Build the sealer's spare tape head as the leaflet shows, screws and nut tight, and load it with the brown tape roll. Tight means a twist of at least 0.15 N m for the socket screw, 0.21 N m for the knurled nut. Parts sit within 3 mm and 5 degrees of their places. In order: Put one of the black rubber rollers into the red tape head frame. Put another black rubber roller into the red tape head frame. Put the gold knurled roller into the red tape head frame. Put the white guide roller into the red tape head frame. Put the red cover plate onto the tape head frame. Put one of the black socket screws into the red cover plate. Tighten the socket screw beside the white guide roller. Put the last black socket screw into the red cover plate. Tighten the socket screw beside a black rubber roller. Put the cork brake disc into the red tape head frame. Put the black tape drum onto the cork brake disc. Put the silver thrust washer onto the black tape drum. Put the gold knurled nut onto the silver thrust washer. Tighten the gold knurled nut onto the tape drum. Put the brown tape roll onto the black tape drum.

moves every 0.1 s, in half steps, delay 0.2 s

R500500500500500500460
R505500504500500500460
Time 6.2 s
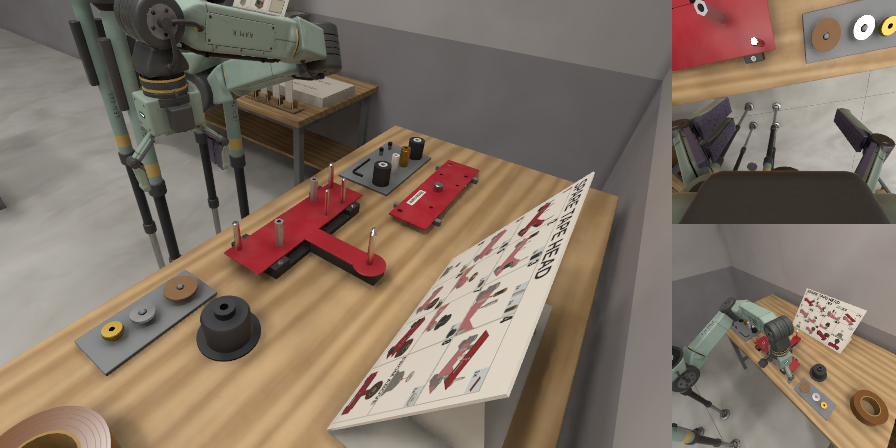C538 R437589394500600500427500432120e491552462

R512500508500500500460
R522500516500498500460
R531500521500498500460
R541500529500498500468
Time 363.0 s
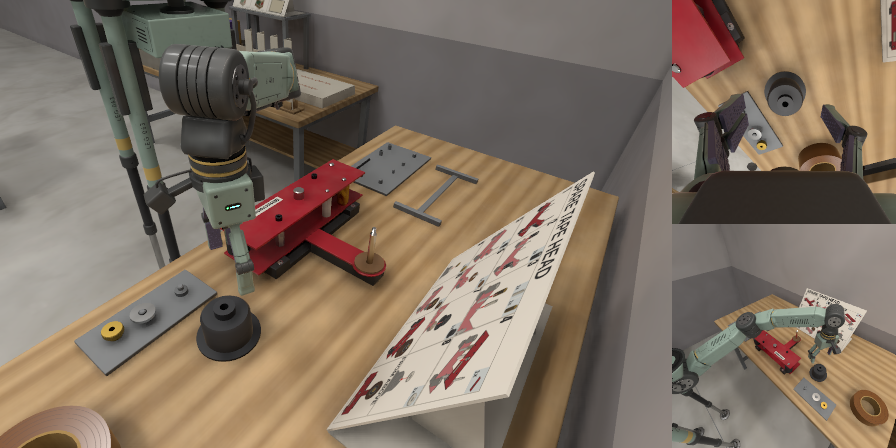C538 R466596347500600500547500412094e471558435

R493548495
R498540499
R498526499
R500518500500502500500
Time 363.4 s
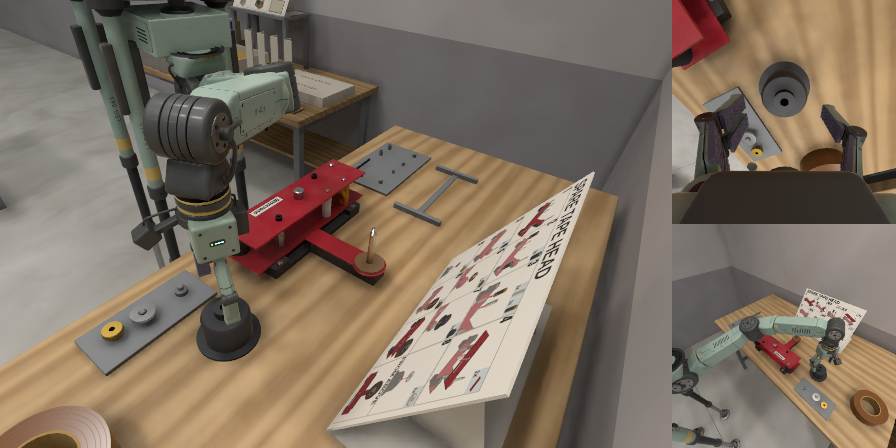C538 R462608345500600500547500412094e472564433

hold
R500502500
hold
hold
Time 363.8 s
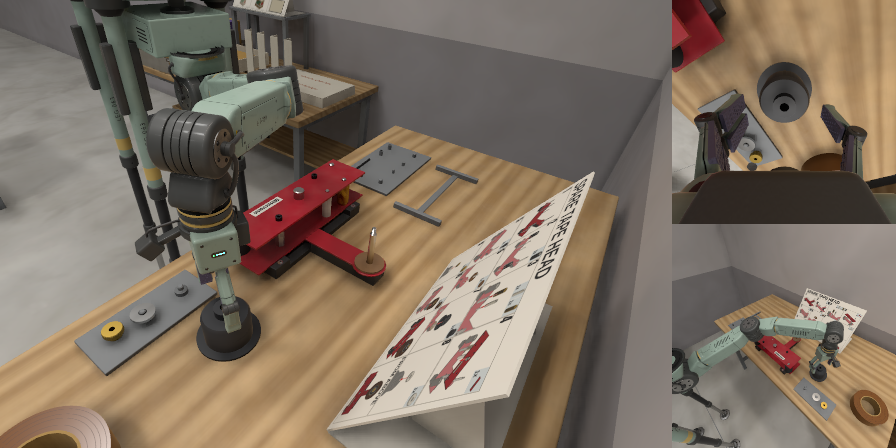C538 R462610345500600500547500412094e473565433

R500508500
R500516500
R500528500
R500534500
R501534498
R501530498
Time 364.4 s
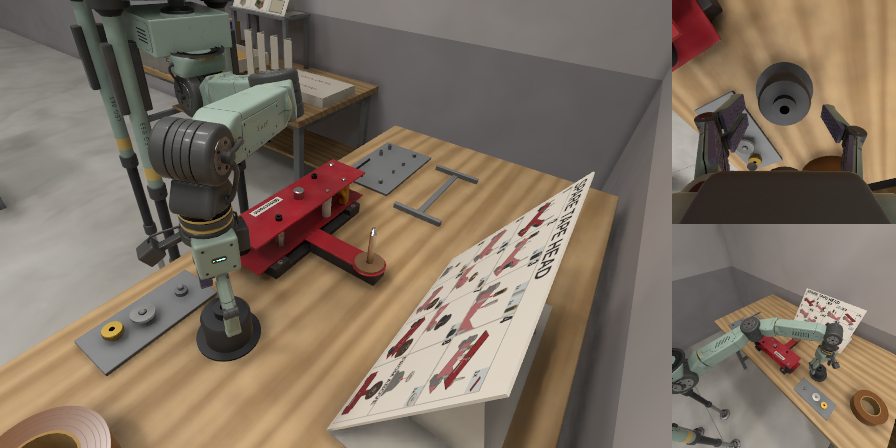C538 R462613345500600500547500412094e474566433

R500522500
R500514500
hold
hold
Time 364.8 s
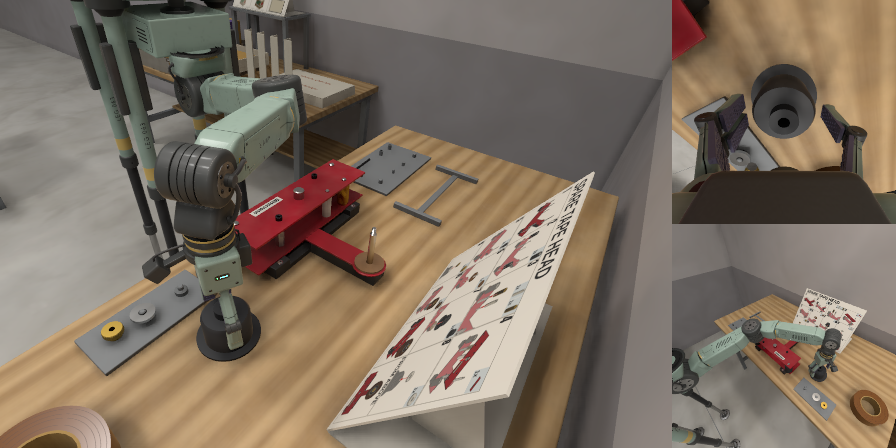C538 R462620345500600500547500412094e475569433

R500500500
hold
R500502500500500500466
hold
R500500500
hold
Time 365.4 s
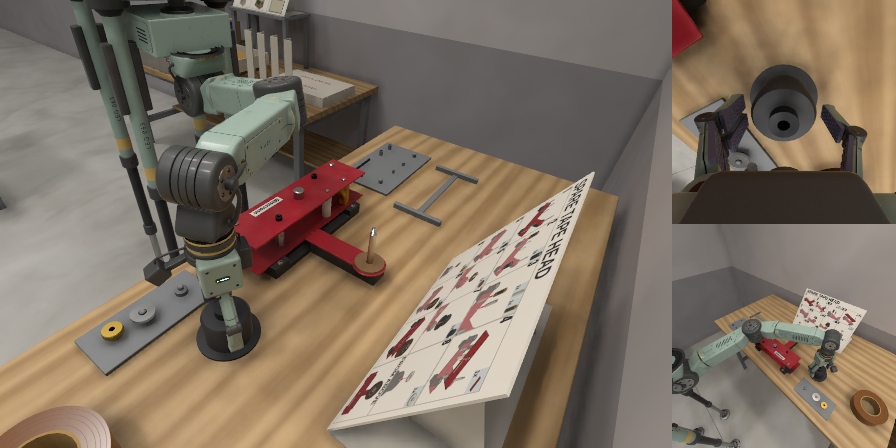C538 R462621345500600500547500412094e475570433

hold
hold
hold
hold
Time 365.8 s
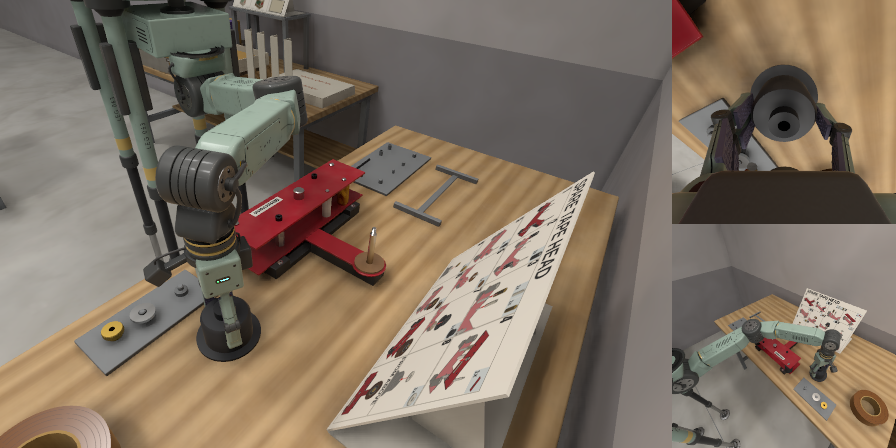C538 R462621345500600500547500412074e475570433

hold
hold
R500494500
R500486500
R498474499
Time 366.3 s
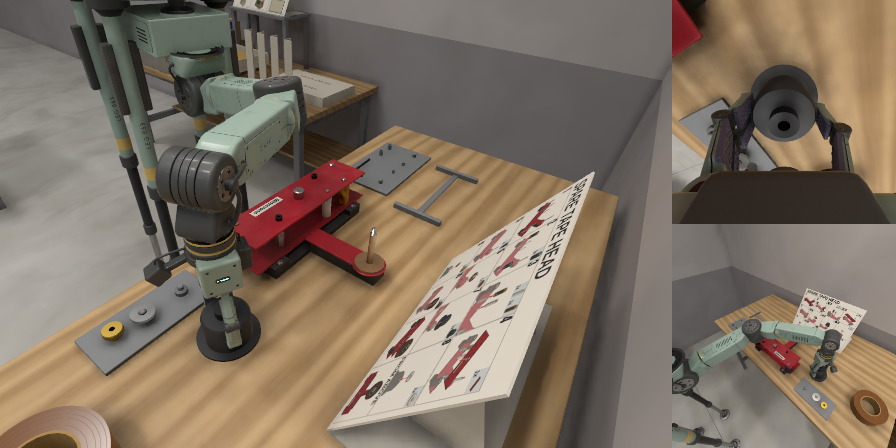C538 R462621345500600500547500412074e475570433

R498464499
R501452498
R501442498
R500432500
